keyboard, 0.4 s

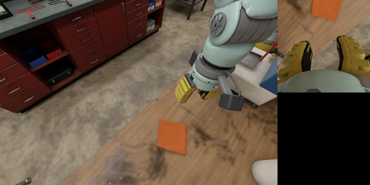R 151 277 165, 1 100 -5, -99 0 -17, 45. Camera 522, 0 85 52, 100 0 0

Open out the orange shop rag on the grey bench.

> f42 x1
